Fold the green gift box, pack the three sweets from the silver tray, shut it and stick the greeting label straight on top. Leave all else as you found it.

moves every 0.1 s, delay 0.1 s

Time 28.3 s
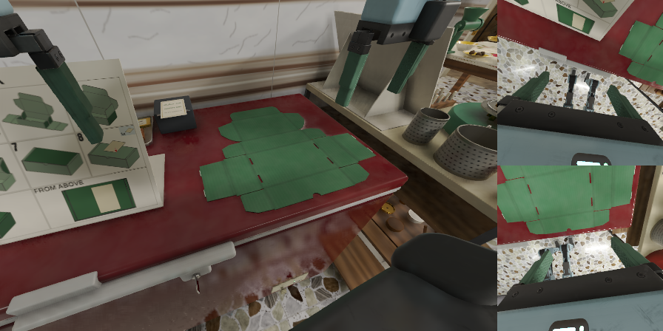C544 R551536323500600500591500541110e613490279 L446531282500600500591500541110e393512238 E476544

hold
E510499
E535495
E568490
E599485
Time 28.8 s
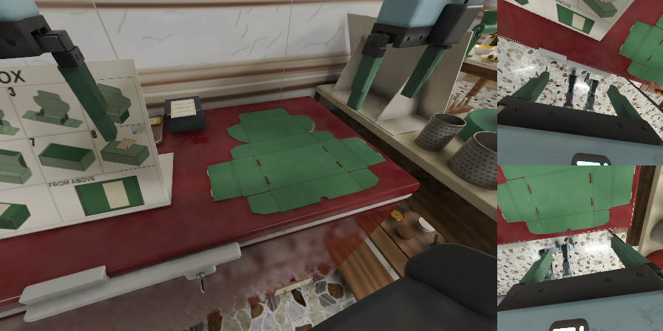C543 R563536316500600500596500529110e619491264 L453532288500600500596500529110e396513251 E483543

E616483
E617483
E600486
E567490
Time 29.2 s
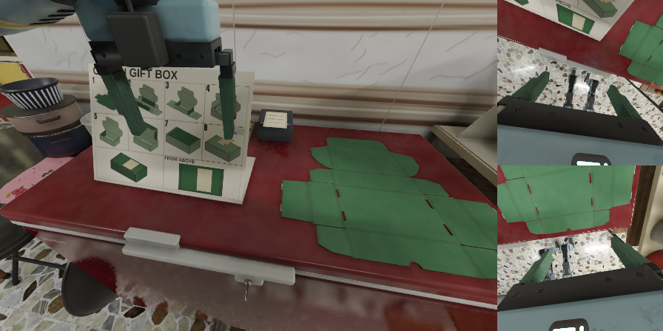C539 R598538276500600500598500481110e623492203 L488533302500600500598500481110e420514297 E511539

hold
hold
hold
hold
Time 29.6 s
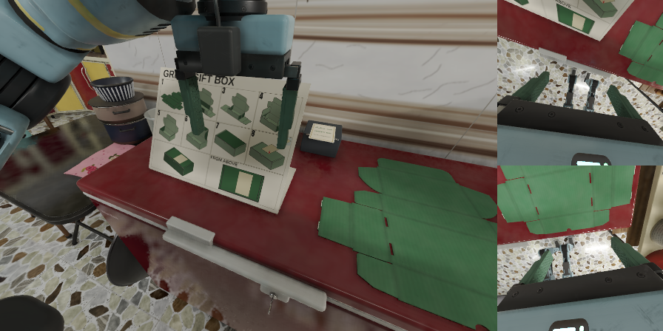C538 R603538264500600500595500469110e619493189 L497534303500600500595500469110e429515306 E518538

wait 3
E489501
E464503
E430506
E398509
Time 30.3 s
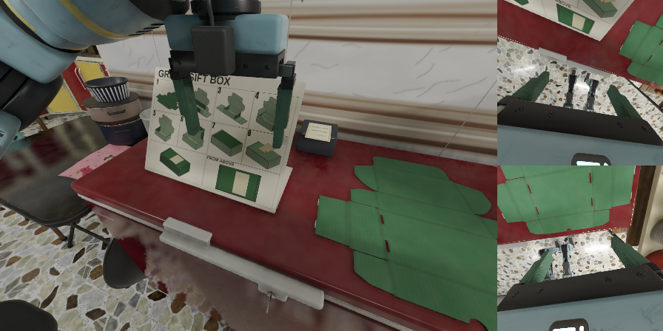C538 R600538272500600500597500477110e622493198 L491534303500600500597500477110e422515300 E513538

E378510
E373511
E385509
E412507
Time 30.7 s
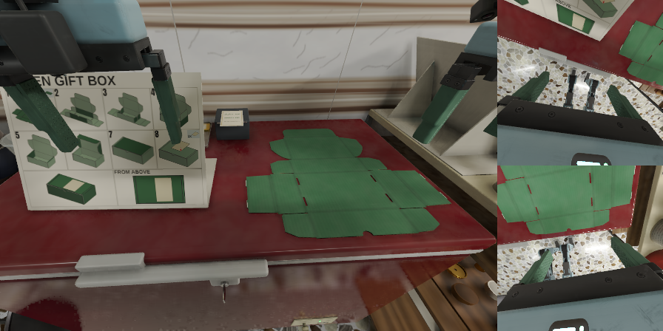C541 R565537315500600500596500527110e620492262 L454533289500600500596500527110e396514252 E484541

E448504
hold
hold
hold
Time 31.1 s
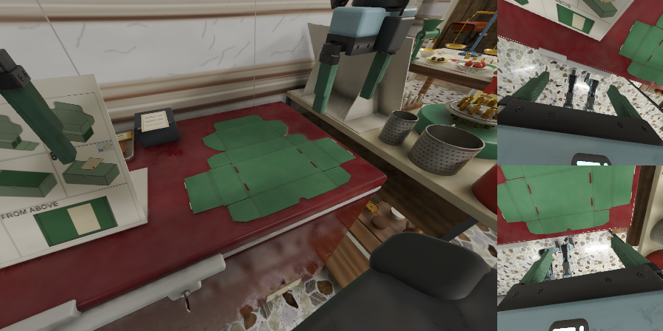C542 R542537328500600500587500549110e608491289 L441532276500600500587500549110e393513227 E470542

hold
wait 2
E497500
E479502
E449505
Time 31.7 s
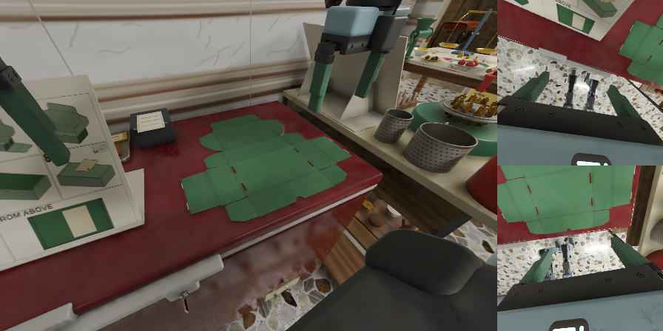C542 R539537329500600500586500552110e606491292 L439532274500600500586500552110e393513224 E469542

E417507
E395509
E393509
E411508
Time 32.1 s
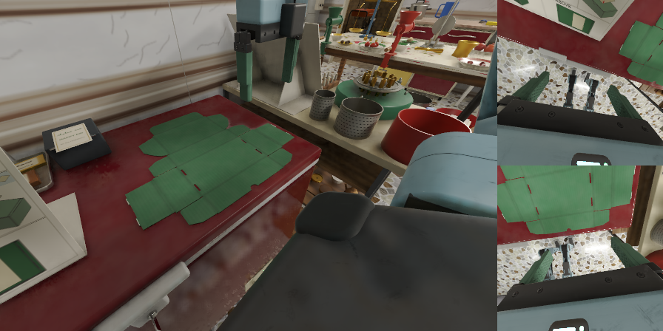C544 R496536336500600500559500581110e572490328 L425531247500600500559500581110e402512183 E446544

E444505
hold
hold
hold
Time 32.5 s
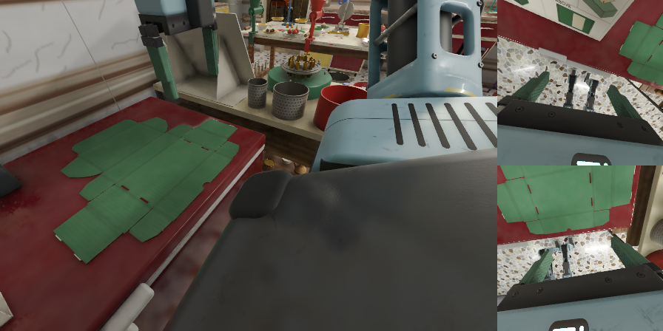C545 R475535333500600500543500590110e552490340 L423531233500600500543500591110e412512165 E435545

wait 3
R500499500 L500499500
R500495500e501494499 L500495500e501495500
R501487500e502486497 L501487500e502487499
R501479499e502479496 L501479499e504480499
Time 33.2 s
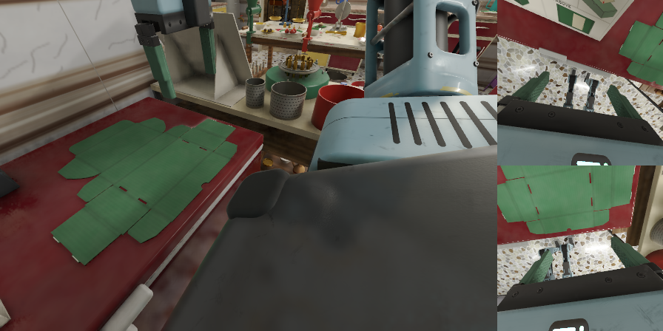C545 R475535333500600500542500591110e551489339 L422531233500600500542500591110e412511165 E435545

R501474499e501476495 L501474499500500501500e505477500
R500475500e501477495 L500475500e504477500
R499479501e501479497 L500479501500500500500e504479500
R499480501500500501500e501479498 L500481500e503480500
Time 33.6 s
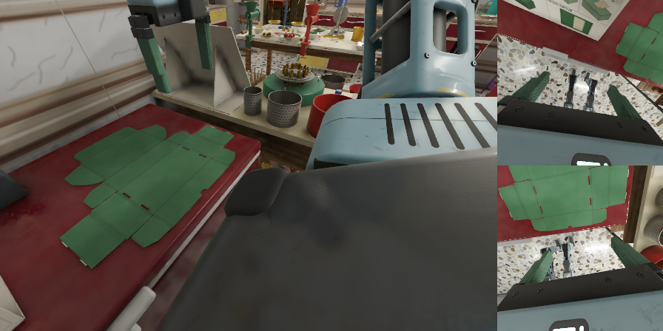C545 R473533334500600500542500591110e549487338 L420528234499600500542501591110e412509166 E435545

R499480500e501478498 L500480500e503480499
R500484500500500500500e500479499 L499484500e502482499
R500492500500500499500e498486500 L499492501e501488499
R499500500 L499500501500500499500
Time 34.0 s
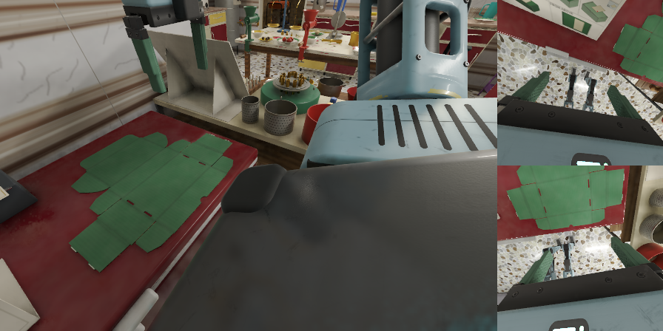C545 R470535335499600500542500591110e547488339 L418530235499600500542500591110e410511167 E435545

hold
hold
hold
hold
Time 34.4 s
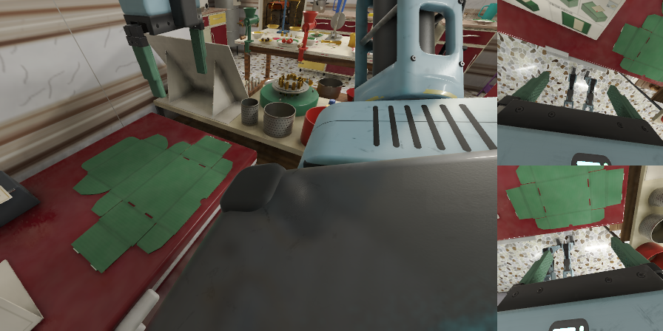C545 R470536335500600500542500591110e547489339 L418531235500600500542500591110e410512167 E435545

hold
R501499502
R503499503500500501500
R504499504500501502500
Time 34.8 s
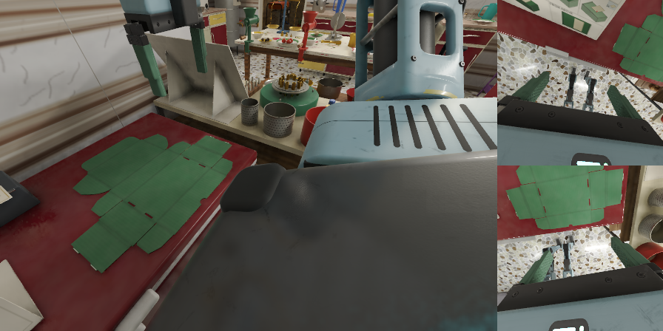C545 R471535336499600500542500591110e548489339 L418531235500600500542500591110e410512167 E435545

R506498506500501502500e510502501
R508497508499501503500e513503500
R509498509499501504500e515505502
R510498510499500504500e517507503
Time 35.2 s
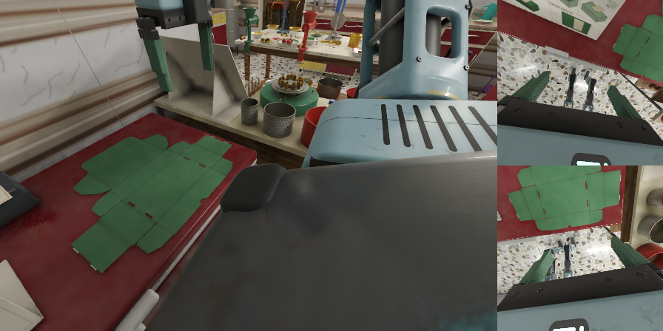C545 R474535339495600499544503590110e553491340 L418531235500600500542500591110e410512167 E435545

R511498510499500504500e518509503
R512500511499501505500e520511503
R513500511499500506500e522513504
R513501511498499507500e522516504 L500499500
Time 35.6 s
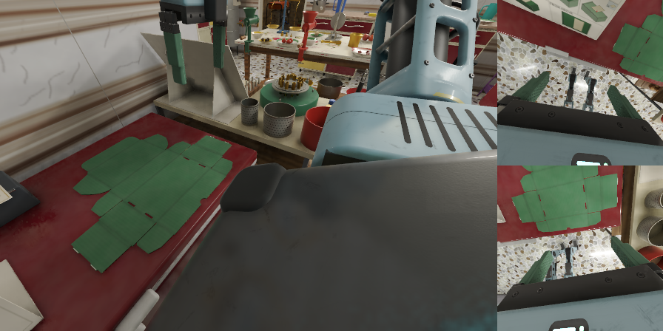C545 R479534344487599497543508590110e562496342 L418531235500600500542500591110e410512167 E435545

R513503510498499507500e521518505
R512504509498499507500e520520505
R510504508497498508500e519522506
R508506507497497508500e517525506
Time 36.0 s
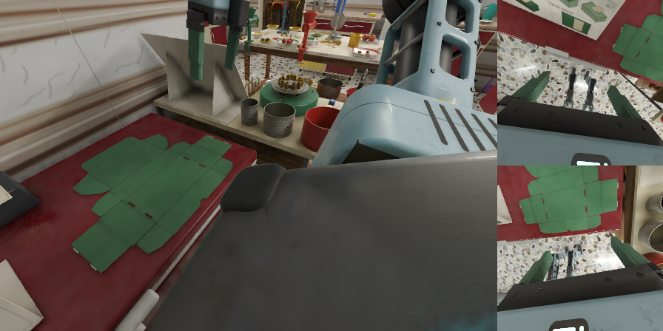C545 R484536348475597493540517590110e571505344 L418531235500600500542500591110e410512167 E435545

R506508505497496508500e515527507
R504509502497495508500e512529508
R501509499498494509500e510530508
R497509497498492509500e506531508
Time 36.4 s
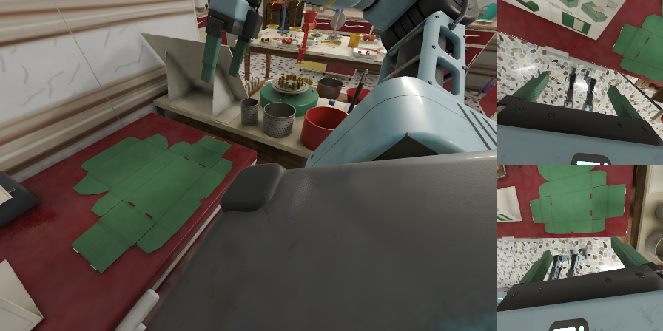C545 R486540349464592487530525592110e577518347 L418531235500600500542500591110e410512167 E435545

R493508494498491510500e501531509
R490508491498490510500e497531510
R486507487499489509500e492531511
R483508484499488509500e486530512
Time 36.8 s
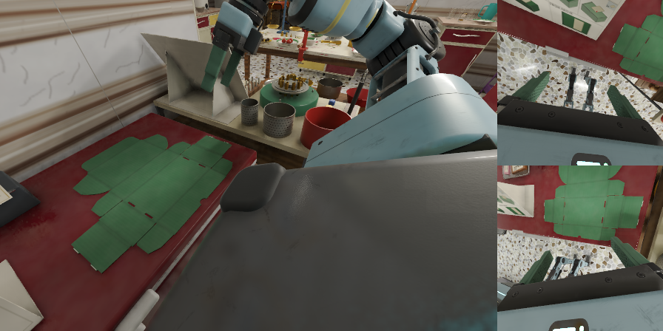C545 R481543345453586478512531594110e575532352 L418531235500600500542500591110e410512167 E435545

R481507481499487509500e483529511
R479506477500486508500e477525511
R477509473500485506500e471524512 Le500500501
R475508469500484504500e466520512
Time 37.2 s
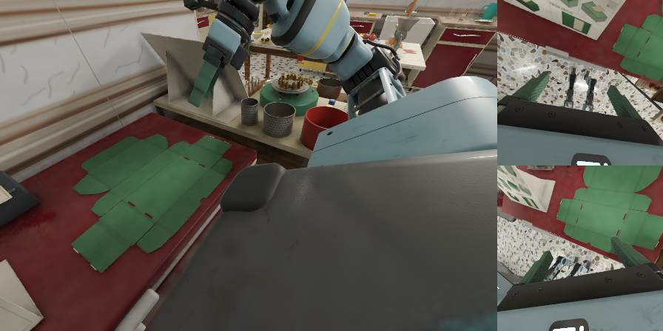C545 R472547335449580467488532594110e566544357 L418531235500600500542500591110e410512167 E435545

R475510464500482502500e460516510
R476511460501481501500e457511508
R477511459502482499500e456506506
R480511458504482498500e453501503
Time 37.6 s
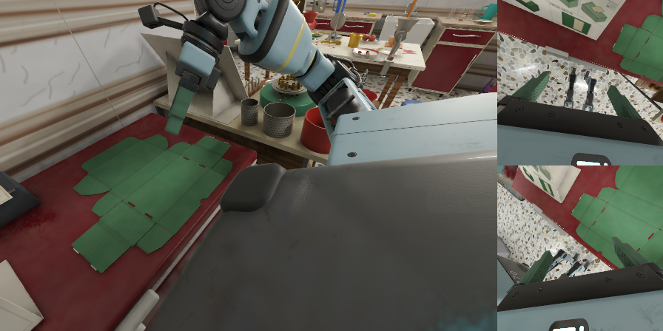C545 R462551318459580455462530588110e547549360 L418531235500600500542500591110e410512167 E435545

R483511458505482497500e455496501
R487511459507483496500e457492499
R490510462508484496500e458488496
R492509465509484497500e462484494
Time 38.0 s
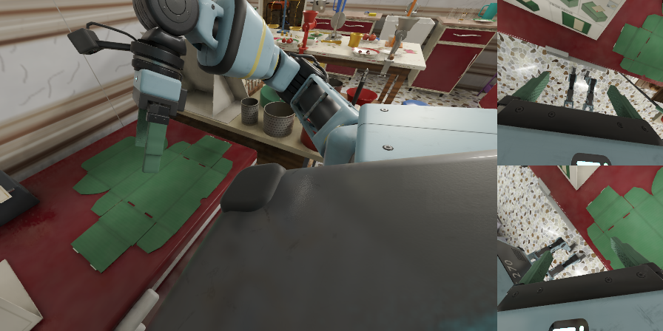C545 R456556300476586455442524578110e527545360 L418531235500600500542500591110e410512167 E435545

R495511468510485497500e464484492
R497510471511487497500e466481490
R498509475512488497500e469478489
R499509480512489497500e472478488
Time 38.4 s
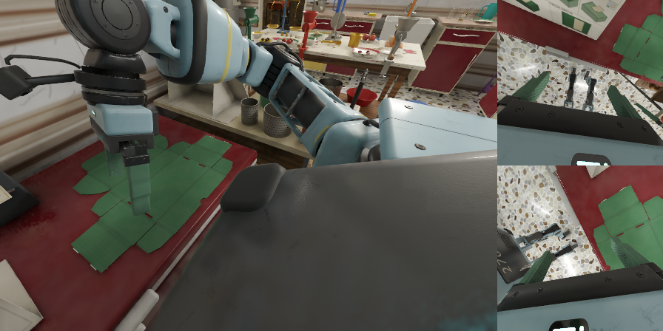C545 R454560288489594467427515567110e512536355 L418531235500600500542500591110e410512167 E435545

R500509483512490497500e476478487
R501508486511491497500e479478487
R502508490511492498500e482481487
R502506492510493499500e486481488
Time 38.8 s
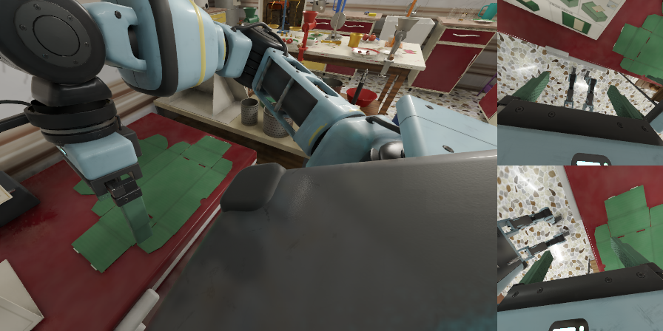C545 R454564282496598483419507558110e503528350 L418531235500600500542500591110e410512167 E435545

R502507494509494498500e487484488
R501504496508495498500e489485489
R500504498507497499500e492488491
R500503499506498500500e494490493
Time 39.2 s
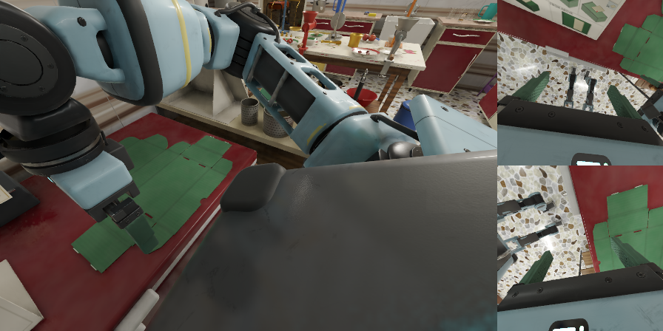C545 R455566279499600496415502552110e498521345 L418531235500600500542500591110e410512167 E435545

R501502499504498499500e496493495
R501501499502498499500
R501501500501499500500
hold
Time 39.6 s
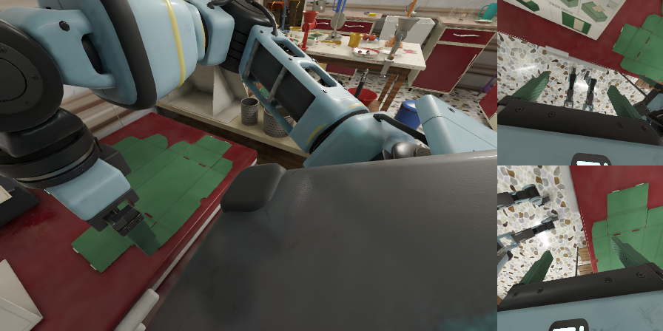C545 R455567279500600500414500550110e497519344 L418531235500600500542500591110e410512167 E435545

R500500500
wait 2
B500499500
B501496500
B503491500
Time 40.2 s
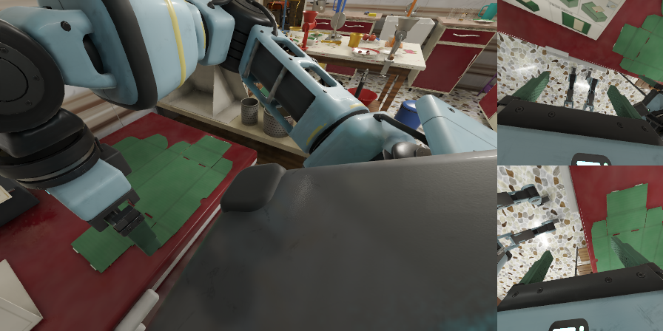C545 R455567279500600500414500550110e497519344 L418531235500600500542500591110e410512167 E435545

B504486500
B505481500
B506477500
B507474500
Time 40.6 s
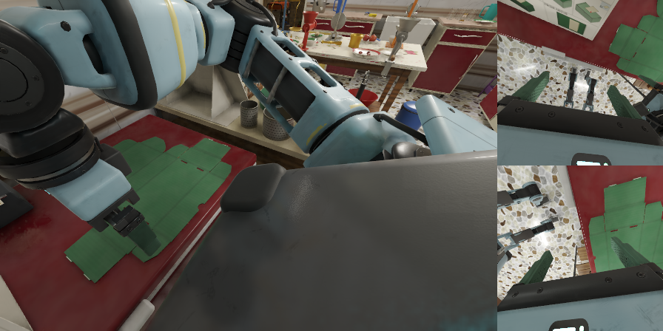C545 R455567279500600500414500550110e497519345 L418531235500600500542500591110e411512168 E435545

B508470499
B509468499
B509466500
B510464500
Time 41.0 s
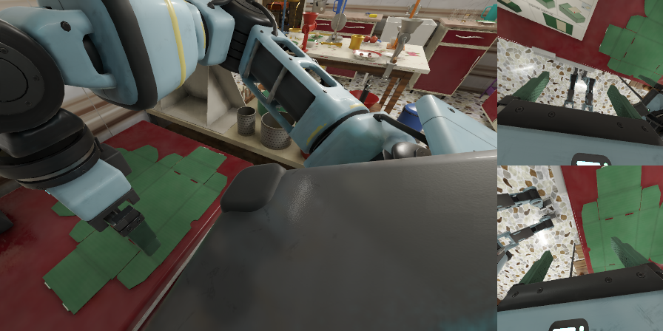C545 R455567279500600500414500550110e497519346 L418531235500600500542500591110e411512169 E435545

B510463500
B510464499
B510464499
B510464500
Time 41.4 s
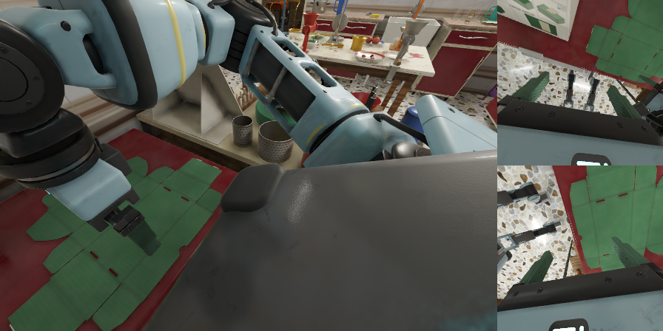C545 R455567279500600500414500550110e497519346 L418531235500600500542500591110e411512169 E435545

B509466500
B508468500
B508471500
B507475500
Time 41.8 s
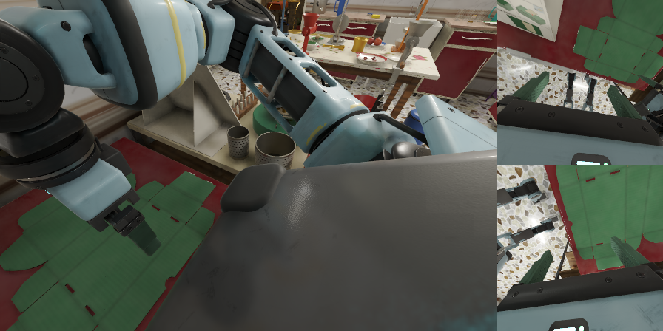C545 R455567279500600500414500550110e497519345 L418531235500600500542500591110e410512168 E435545

B506479500
B505483500
B504487500
B502492499
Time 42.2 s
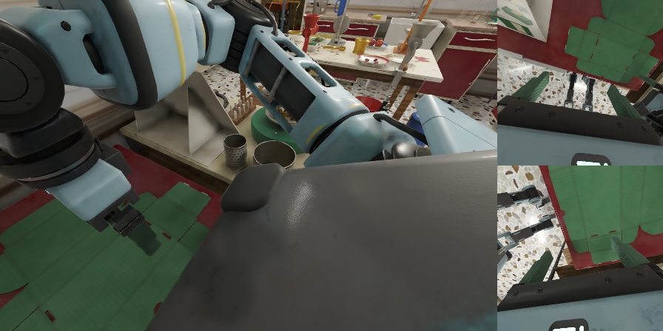C545 R455567279500600500414500550110e497519344 L418531235500600500542500591110e410512167 E435545

hold
hold
hold
hold
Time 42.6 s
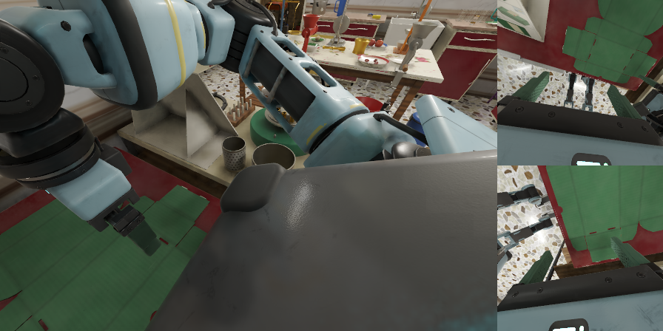C545 R455567279500600500414500550110e497519344 L418531235500600500542500591110e410512167 E435545

hold
hold
hold
E501500
E515502
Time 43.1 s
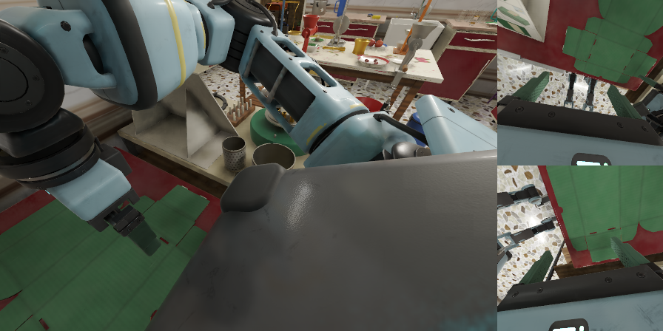C545 R455567279500600500414500551110e497519344 L418531235500600500542500591110e410512167 E435545

E542505
E576509
E607513
E629516
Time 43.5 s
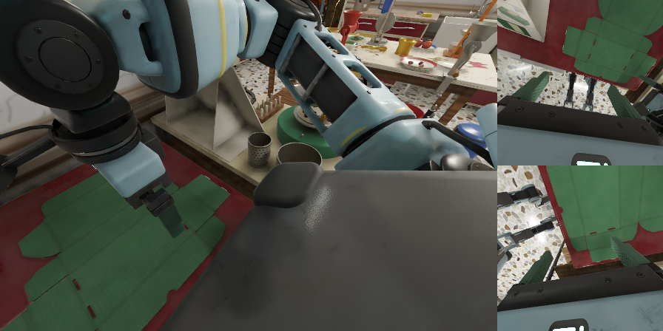C547 R471566290500600500430500571110e528518341 L423530257500600500565500576110e398511193 E450547

E637517
E632516
E612513
E580510
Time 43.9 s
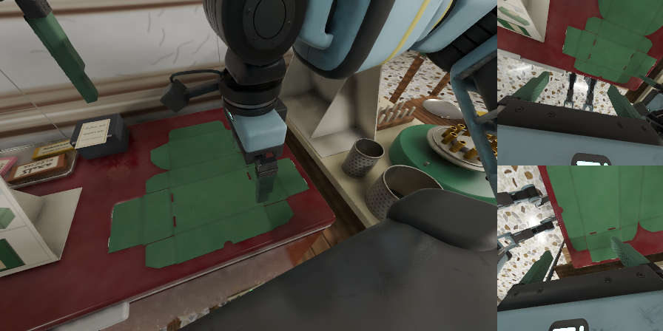C551 R509564297500600500480500598110e586516309 L452528295500600500596500529110e396509255 E483551

hold
hold
hold
hold
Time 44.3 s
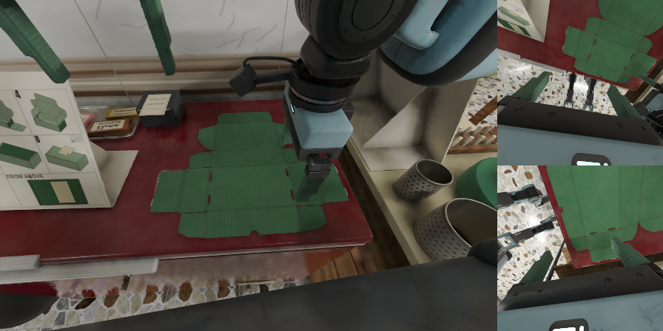C552 R520564295500600500495500600110e597516295 L463528301500600500599500514110e401509271 E492552

hold
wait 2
R499503500 L501504501501503499500
R499506500 L503509502501507499495e497500498
R498510500 L505513504502511499500e496498497
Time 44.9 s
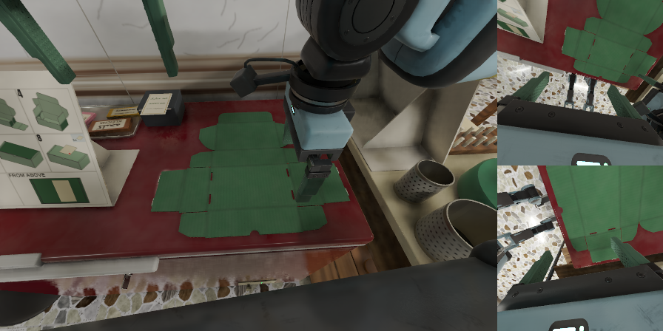C552 R520565295500600500495500600110e597517295 L463530302501600501600499509110e401509270 E492552

R497512499501500500500 L507515505503514498492e495499497
R496513499 L507518505503515497500e495500497
R497514499 L507519505502515498497e496502497
R497514500501500500500 L507518506503515498500e497506501
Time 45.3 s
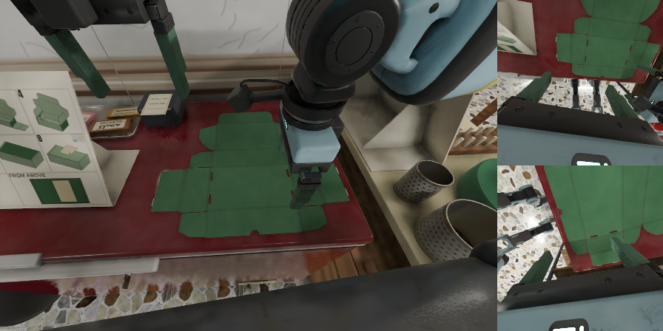C552 R518570294500600501495499600110e596519296 L466537304504600504599496487099e399509269 E492552

R497514500 L508518505503515497497e497511504
R496513500 L507518505503514497500
R497514500 L507519505503514498497
R497513500501500500500 L507517506503515498500
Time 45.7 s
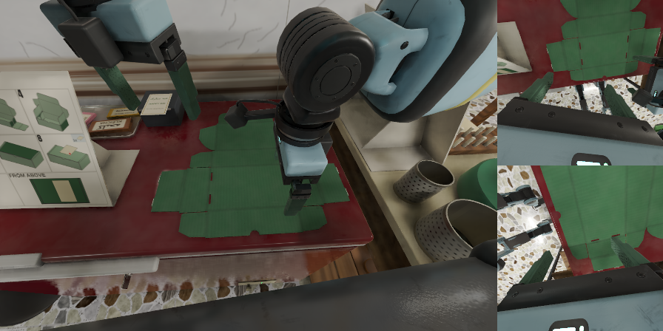C552 R517577294500600502495498600110e594522298 L469545306509599507594494465093e398515271 E492552

R497514500 L508518505502515498497
R497514499 L508519506503515497500
R497514499501500500500 L508519506503515497496
R497513499 L507518505503515498500
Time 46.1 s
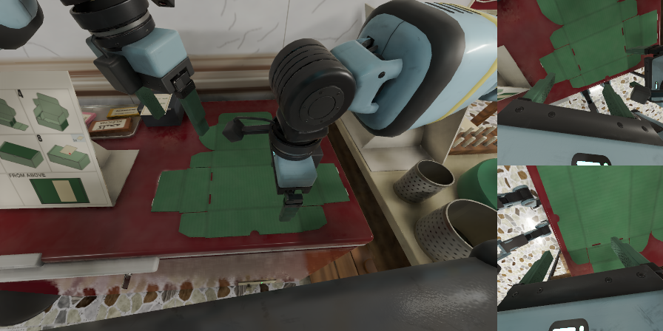C552 R516583294500600503495497600110e592525299 L473554309515599509583492444086e398522273 E492552

R496513499 L507518504503515498497
R497513499 L507519504503514498500
R497513500501500500500 L507519505503514497497e499512502
R497513500 L507518505503515497500
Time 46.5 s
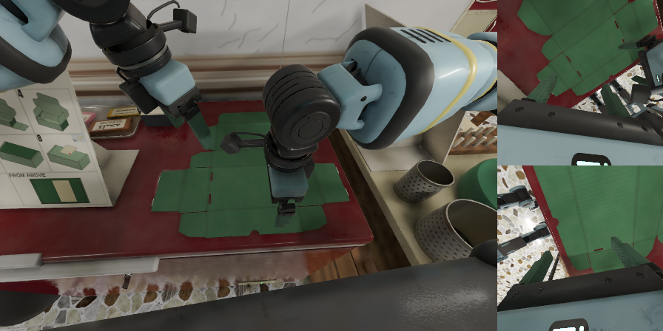C552 R514589294500600504495496600110e590528300 L476562311520598509568493427080e397528275 E492552

R497512500 L507517505503515498497
R497511500501500501500e497503502 L507518505503515498500
R498511500e497502501 L508519505502515498497
R498511500 L508518504502515498500
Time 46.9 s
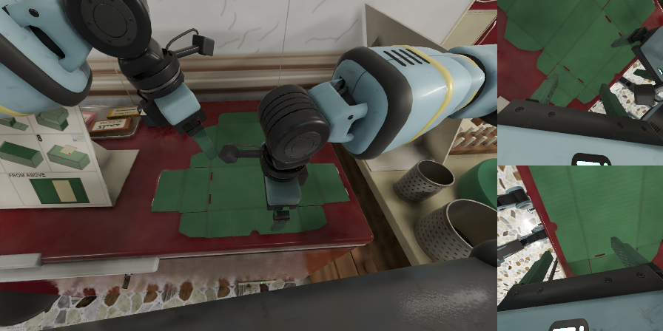C552 R513594294500600505495495600110e589530301 L479569313525596508549494413074e398534276 E492552

R499510500 L508518504503515497497
R499508500 L507517504503514497500
R499508500 L507517504503514498497
R499508500 L508518505503515498500
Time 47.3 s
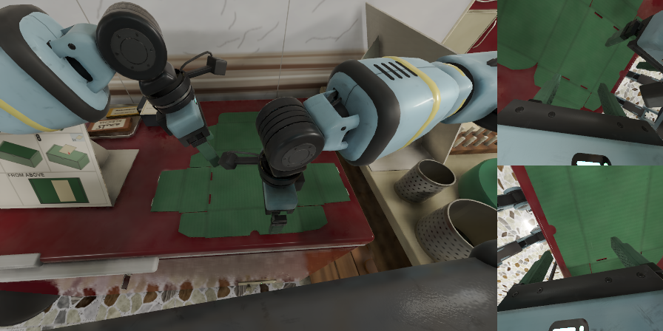C552 R512598294499600505495495600110e588532302 L482577315530595505528496404068e399540277 E492552

R499508500 L507518505503515498497e503511502
R499507500 L507519504503514498500e503510501
R499507500 L507521503502512498500
R499507500 L508522502501507498500
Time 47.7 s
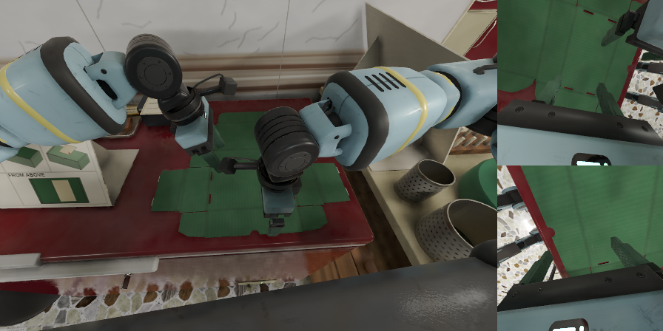C552 R512601294499600505495495600110e588534302 L486586317534594502507500400065e401546278 E492552

R499508500 L507525501
R499507500 L506526501
R499507500 L505527500
R499506500 L506524500
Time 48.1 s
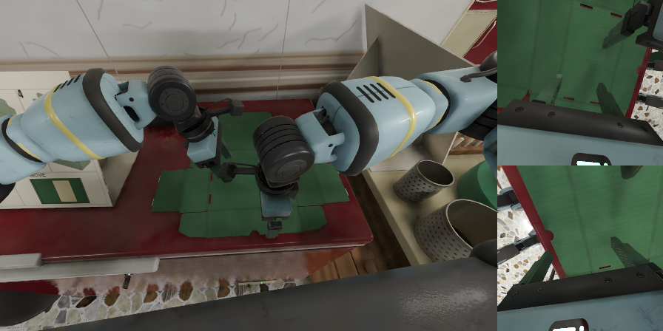C552 R511605294499600505495495600110e587536303 L488598317535594501505500400065e403552278 E492552

R500505501 L505520500
R500504501 L504516500e503504501
R500503500 L503512500
L501505501
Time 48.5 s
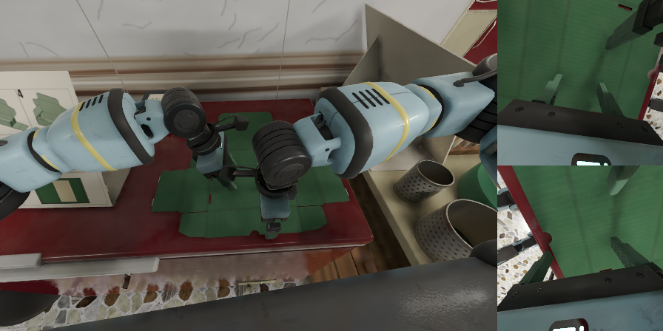C552 R511606294499600505495495600110e587537303 L490605317535594502505500400065e404555279 E492552

hold
L500500500
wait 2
L500503500
L500507500
